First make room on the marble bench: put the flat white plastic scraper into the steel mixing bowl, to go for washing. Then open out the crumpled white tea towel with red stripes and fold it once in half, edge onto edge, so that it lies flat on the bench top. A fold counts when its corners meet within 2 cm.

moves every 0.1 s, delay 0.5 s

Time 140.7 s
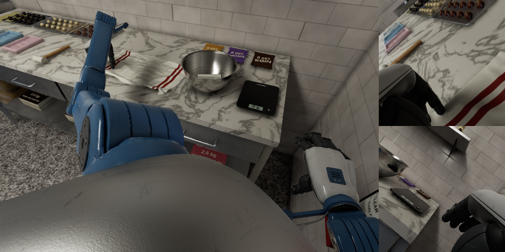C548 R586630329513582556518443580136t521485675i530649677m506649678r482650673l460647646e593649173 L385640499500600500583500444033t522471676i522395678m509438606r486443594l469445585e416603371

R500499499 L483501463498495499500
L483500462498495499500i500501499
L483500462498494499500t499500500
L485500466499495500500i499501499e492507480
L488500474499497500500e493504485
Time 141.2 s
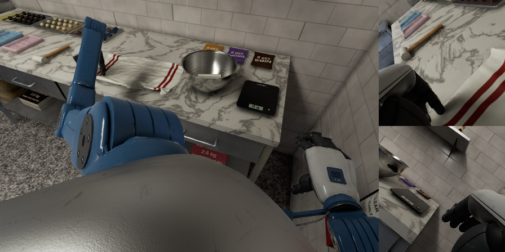C548 R586630329513582556518443580136t521485675i530649677m506649678r482650673l460647646e594649174 L377640480500600501588501452034t522471676i521395679m509438606r486443594l469445585e409613357

L492500483498498499500i500500501e496501493
L497500492
hold
hold
hold
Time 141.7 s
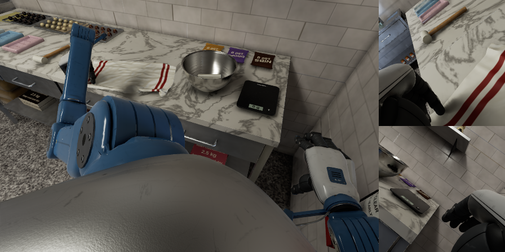C548 R586630329513582556518443580136t521485675i530649677m506649678r482650673l460647646e594649174 L369641461500600502592501460033t522471676i521396677m509438606r486443594l469445585e404621344

L499500498500500500500i500500499
hold
hold
hold
L502500509500504500500
L504500519500508500500t500497500i500501500
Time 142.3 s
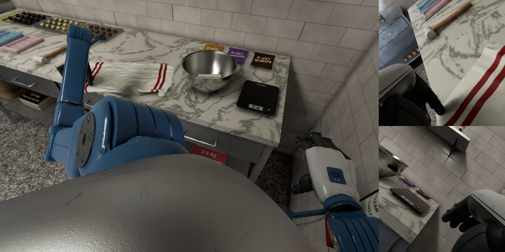C548 R586630329513582556518443580136t521485675i530649677m506649678r482650673l460647646e593649174 L367640459500600500592500462033t521471676i521396678m509438606r486443594l469445585e403621341

L505500521500508500500t501494500i500505500m500500497r500500497l501499497
L504500517500507500500t501491499i501508499m500501495r500500496l501499496
L502500509501504500500r500500496l502499496
Li500503500m500500495r500500496l501499496
L500499499t500500501i500499501m500500495r500499496
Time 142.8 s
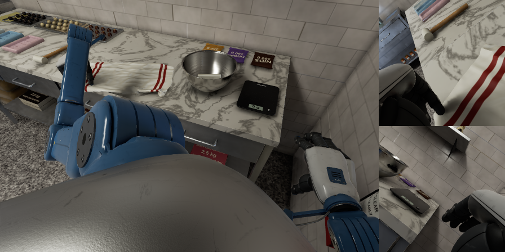C548 R586630329513582556518443580136t521485675i530649677m506649678r482650673l460647646e594649174 L368641461500600500591500458033t521471676i521396677m509438606r486443594l469445585e403621342

Lr500499497l500499497
Lm500499499l500500499
Li499500500m500499501r500499501l500500501
Lm500500503r500500502l500501502
Lm500500504r500500503l501501503
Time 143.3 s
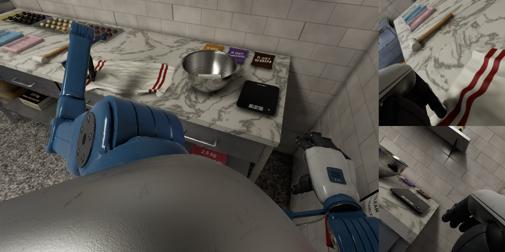C548 R586630329513582556518443580136t521485675i530649677m506649678r482650673l460647646e593649174 L370641467500600499587500451020t522462676i522404677m509439598r486443588l470443579e404618346

Lr500500503
Lm500500503r500500502l501500502
Lr500500502
Ll500500501
Ll500500501
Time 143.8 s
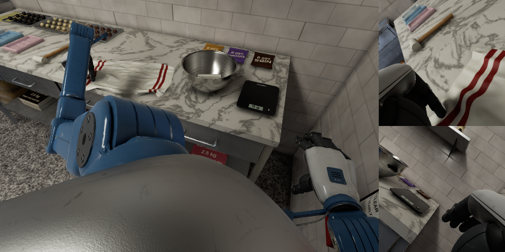C548 R586630329513582556518443580136t521485675i530649677m506649678r482650673l460647646e593649174 L370641468500600500587500451020t521462676i521403677m509438598r486442587l469444579e404618346

L501495498t500501500i500500501m500499501
L505482498501502500500t500502500i500499501m499499502r500501501l500500501
L514470497501505500500t500503500i500499500m499500503r500501502l500501502
L527471493502510500500t500503500r500500503e496499495
L539481490503514500500m500500502e497507488
L546489489503516500500l501500501e500513485
L551492489503518500500e503514485
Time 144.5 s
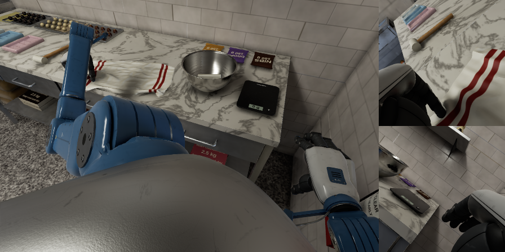C548 R586630329513582556518443580136t521485675i530649677m506649678r482650673l460647646e594649174 L370640467500600500587500451021t521463676i521402678m509439602r486442591l470444582e404618346

L552492489503519499500e503513486
L552492489503519499500e503512487
L552493488503519499500e504512489
L553494489503518498500e505511490
L552497488503517498500e505511491
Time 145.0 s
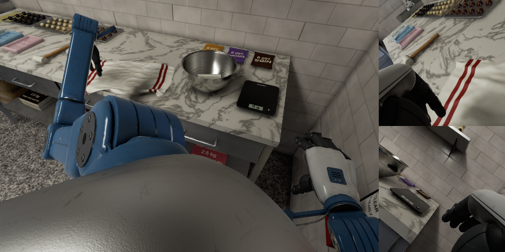C548 R586630329513582556518443580136t521485675i530649677m506649678r482650673l460647646e594649174 L386629464499600505576504435025t521466676i522401678m509438605r486443594l470445584e403621341

L552500489503517498500e505510492
L552503489503517498500
L553503488503516499500
L553504488503516499500
L553504489503516499500
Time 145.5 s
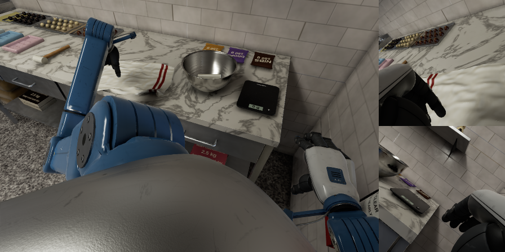C548 R586630329513582556518443580136t521485675i530649677m506649678r482650673l460647646e593649174 L415625459500599512549510414025t521466676i522401678m509438605r486442594l470445585e404627334

L552505489502516498500e505506497
L548507489502514498500e504505497
L538513491502512499500
L527518494502509499500
L514522496
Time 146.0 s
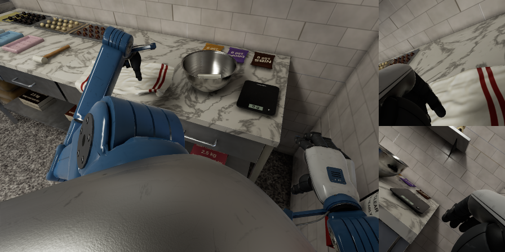C548 R586630329513582556518443580136t521485675i530649677m506649678r482650673l460647646e593649174 L443626454504598517521516404025t521466676i522401678m509438605r486442594l470445585e407633329

L504520497
L500513498
L500507499
hold
hold
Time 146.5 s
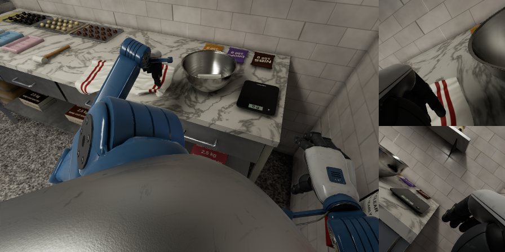C548 R586630329513582556518443580136t521485675i530649677m506649678r482650673l460647646e593649174 L466632450508598520499520402025t521466676i522401678m509438605r486442594l470445585e409636327

L499501499
Lt501502501
L498501495501501500500
L495501484501502500500
L492501473502503501500t500504501
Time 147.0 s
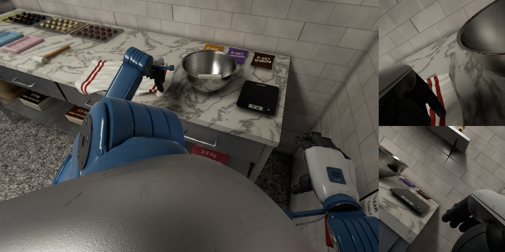C548 R586630330513582556518443580136t521485675i530649677m506649678r482650673l460647646e593649174 L468639450509598520498520402024t521465676i522401678m509438605r486442594l470445585e410638324

L490500468502504501500t499505501
L489500468501504501500t499506501
L490501469501504501500t499506500
L491501471501504501500
L492501475501503501500t498505500
L494501482500502501500e492496481
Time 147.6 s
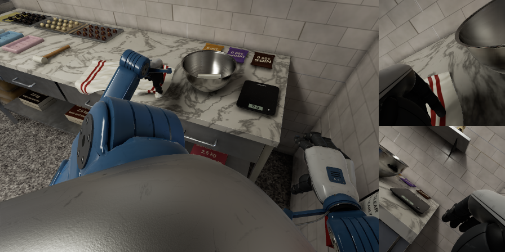C548 R586630330513582556518443580136t521485675i530649677m506649678r482650673l460647646e593649174 L466639444509597521495521402022t523463676i522401678m509438605r486442594l470445585e408639317

L497501490
L498501496t499504501
hold
hold
Lt500504501
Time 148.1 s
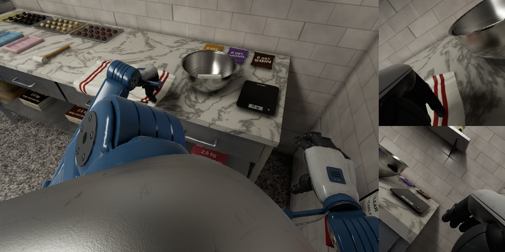C548 R586630330513582556518443580136t521485675i530649677m506649678r482650673l460647646e593649175 L461638429509597523488524404026t522466676i522401678m509438605r486442594l470445585e403639300

hold
hold
hold
hold
Lt500505501
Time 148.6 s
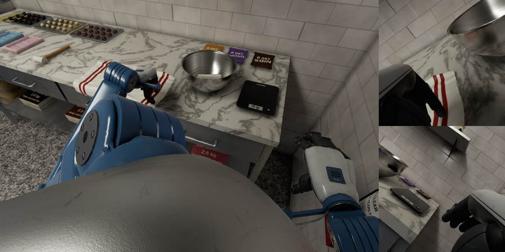C548 R586630330513582556518443580136t521485675i530649677m506649678r482650673l460647646e593649175 L461638427508597523487523404025t521466676i522401678m509438605r486442594l470445585e402638298

hold
hold
hold
hold
L501501505502502494500
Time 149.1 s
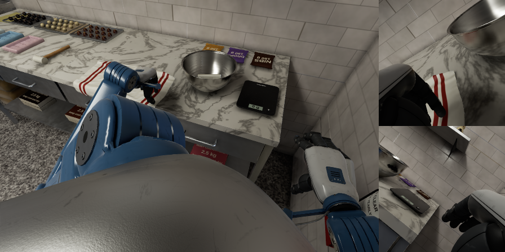C548 R586630330513582556518443580136t521485675i530649677m506649678r482650673l460647646e593649175 L461638427508597522487523404025t521466677i522401678m509438605r486442594l470445585e402638298

L502501510503504488500
L501501511503504487500
L501502510503503489500
L501502506503501493500t500501500
L500502501502500497500
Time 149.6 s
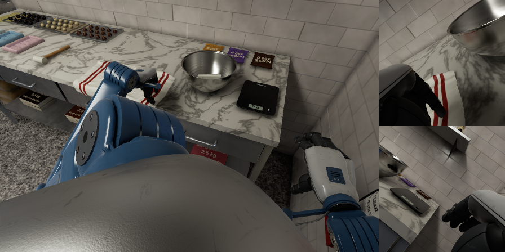C548 R586630330513582556518443580136t521485675i530649677m506649678r482650673l460647646e593649175 L461638427508597522487523404025t521466677i522401678m509438605r486442594l470445585e402638298

Lt501499500
hold
hold
Lt500499500e513511500
Lt500499500e525520502
